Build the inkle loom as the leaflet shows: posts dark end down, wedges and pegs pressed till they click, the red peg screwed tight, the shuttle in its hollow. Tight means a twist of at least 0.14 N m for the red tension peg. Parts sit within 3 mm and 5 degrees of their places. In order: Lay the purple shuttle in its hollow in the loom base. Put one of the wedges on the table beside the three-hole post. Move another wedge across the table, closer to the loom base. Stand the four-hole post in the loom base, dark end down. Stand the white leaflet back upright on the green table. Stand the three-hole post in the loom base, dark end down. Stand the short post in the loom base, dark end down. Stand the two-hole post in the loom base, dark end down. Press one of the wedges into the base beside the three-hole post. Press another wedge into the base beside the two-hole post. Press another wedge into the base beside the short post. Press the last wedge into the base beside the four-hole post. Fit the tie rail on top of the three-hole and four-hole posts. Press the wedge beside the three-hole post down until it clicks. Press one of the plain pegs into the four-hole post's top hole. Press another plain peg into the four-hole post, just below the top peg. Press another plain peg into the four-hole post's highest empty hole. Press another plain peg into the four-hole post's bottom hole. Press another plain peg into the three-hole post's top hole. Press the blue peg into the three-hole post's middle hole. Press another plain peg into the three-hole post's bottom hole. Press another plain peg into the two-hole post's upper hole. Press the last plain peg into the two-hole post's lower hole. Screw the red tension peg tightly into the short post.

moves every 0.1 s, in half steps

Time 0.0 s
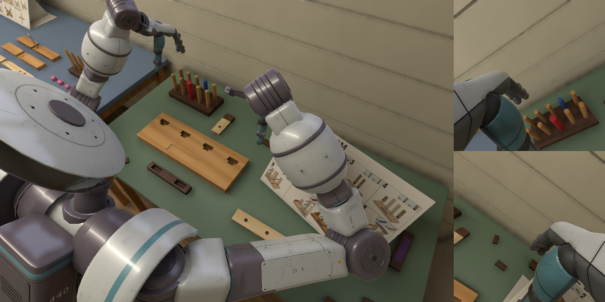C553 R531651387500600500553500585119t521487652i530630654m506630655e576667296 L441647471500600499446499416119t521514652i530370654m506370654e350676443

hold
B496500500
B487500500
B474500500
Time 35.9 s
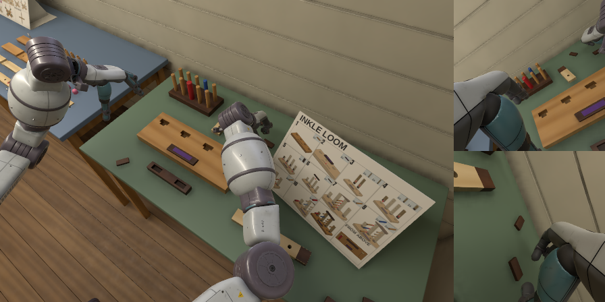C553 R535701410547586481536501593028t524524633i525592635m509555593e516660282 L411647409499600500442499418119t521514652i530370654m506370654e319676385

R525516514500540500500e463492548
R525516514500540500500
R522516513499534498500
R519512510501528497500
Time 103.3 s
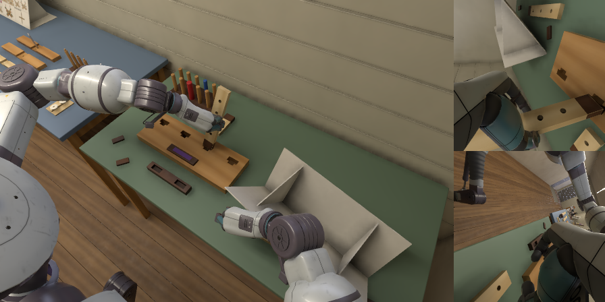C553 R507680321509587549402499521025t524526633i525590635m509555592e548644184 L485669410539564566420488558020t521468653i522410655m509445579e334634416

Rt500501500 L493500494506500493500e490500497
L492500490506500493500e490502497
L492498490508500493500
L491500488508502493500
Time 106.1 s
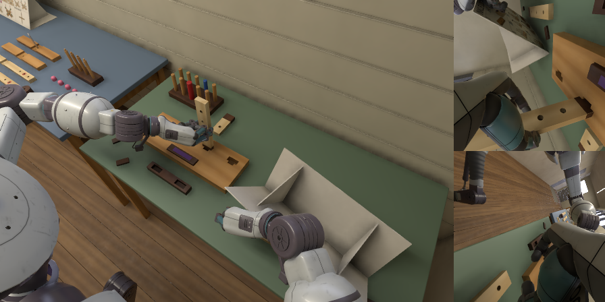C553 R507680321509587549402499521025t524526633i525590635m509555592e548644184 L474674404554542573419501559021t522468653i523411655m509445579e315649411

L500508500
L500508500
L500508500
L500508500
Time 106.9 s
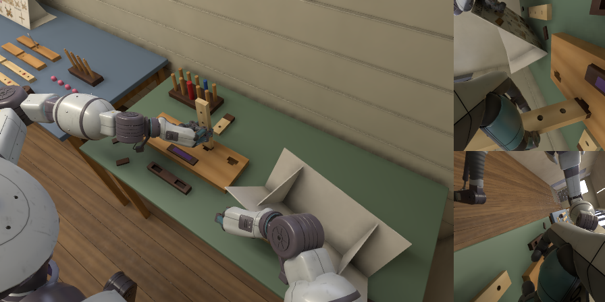C553 R507680321509587549402499521024t524527633i525590635m509555592e548644184 L474675404554542573419501559020t522468653i522410655m509445579e315649411

Rt501500500
hold
Lt503478494i502521495
Lt501491498i501509498
Lt500501500i501500500
Li500499500
Lt500501500
Li500499500
Rt499499500 Lt501502500i500498500
Lt501507500i500494500m500501503
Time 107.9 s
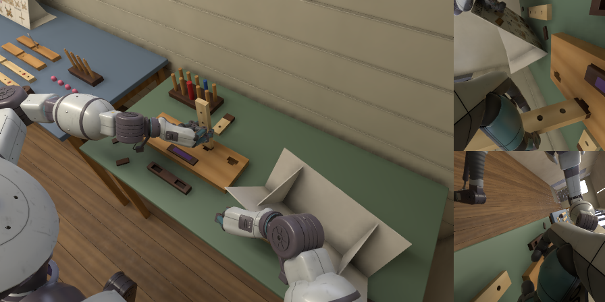C553 R507680321509587549402499521025t524527633i525590635m509555592e548644184 L474675404554542573419501559025t521471653i522407655m509445579e315649410

Lt500513500i499492500m500500507
Lt500510500i500495500m500502509
Lt500505500i500499500m500501509
Li500502500m500500507
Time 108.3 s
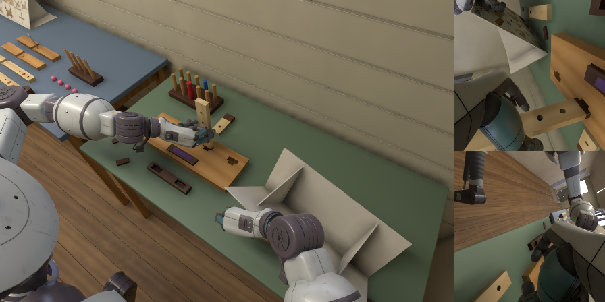C553 R507680321509587549402499521025t524526633i525590635m509555592e548644184 L474675404554542573419501559038t521482653i522401655m509446588e315649410

hold
Lm500499503
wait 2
Rt500501500 Li500499500
Lt499506501i501492501m499499509
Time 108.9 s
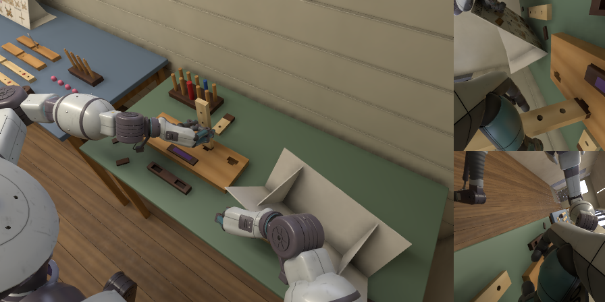C553 R507680321509587549402499521025t524526633i525590635m509555592e548644184 L474675404554542573419501559038t522482653i522402655m509445593e315649410

Lt499517501i504481501m498493532
Rt500500499 Lt500525500i505477500m497462555
Lt501521499i506479499m497436550
Lt501517497i505488498m496440530
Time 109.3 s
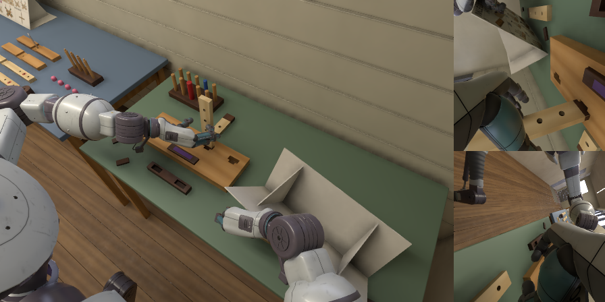C553 R507680321509587549402499521024t524527633i525590635m509555592e548644184 L474675403554542573419501559086t521505654i526379655m505418645e315649410

Lt500509498i503492498m499452510
Lm501477500
Rt500500501 Lm502490499
Rt500499501
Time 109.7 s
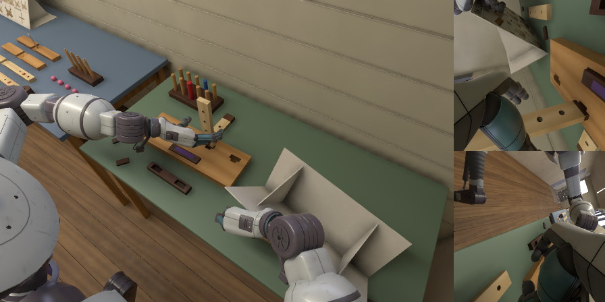C553 R507680321509587549402499521024t524527633i525590635m509555592e548644184 L474675404554542573419501559119t521514652i529371653m505370654e315649411

L498500501
hold
hold
hold
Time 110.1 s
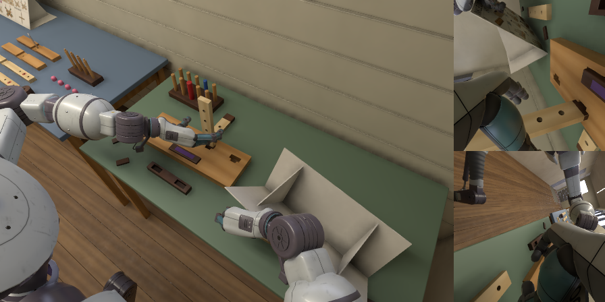C553 R507680321509587549402499521025t524526633i525590635m509555592e548644184 L474675404554542573419501559119t521514652i529371653m506370654e315649410

hold
hold
hold
hold
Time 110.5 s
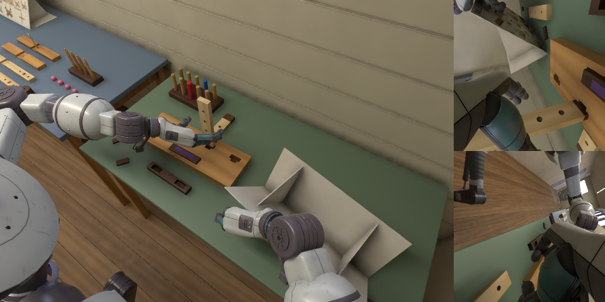C553 R507680321509587549402499521025t524526633i525590635m509555592e548644184 L474675404554542573419501559119t521514652i529371653m506370654e315649410

hold
hold
hold
hold
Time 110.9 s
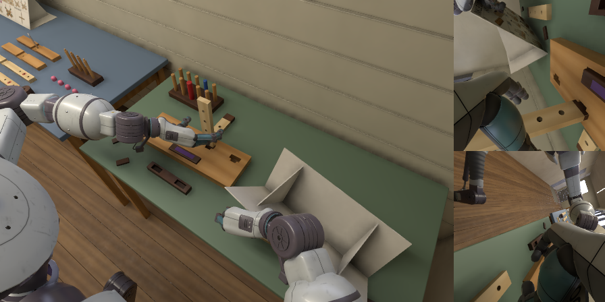C553 R507680321509587549402499521025t524526633i525590635m509555592e548644184 L474675404554542573419501559119t521514652i529371653m506370654e315649410

hold
hold
hold
Rt500501500
hold
hold
hold
hold
hold
hold
Rt500499500
Rt500499499
hold
hold
hold
hold
Rt500500501
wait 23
Rt500499499
hold
hold
hold
hold
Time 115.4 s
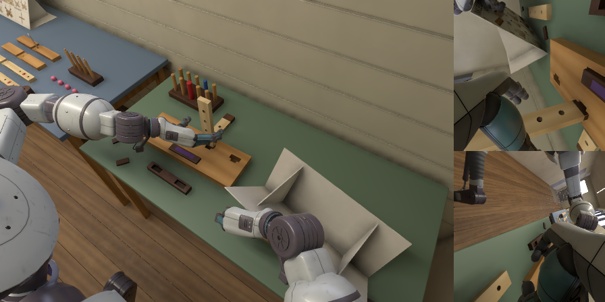C553 R507680321509587549402499521025t524527633i525590635m509555592e548644184 L474675404554542573419501559119t521514652i529371653m506370654e315649410

Rt500500501
hold
hold
hold
hold
hold
hold
Rt500501500
hold
hold
hold
hold
hold
hold
hold
Rt500499500
hold
hold
hold
hold
Rt500500499
hold
hold
hold
hold
hold
Rt499500501
hold
hold
hold
hold
hold
hold
Rt500499500
hold
hold
hold
hold
Rt501500500
hold
hold
hold
hold
hold
hold
hold
Rt499500500
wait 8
L499498498t500496501i501501501
Rt500500499 L490492485t500492501i500508501m500504500
L478480470498500501500t500489501i500512501m500507500
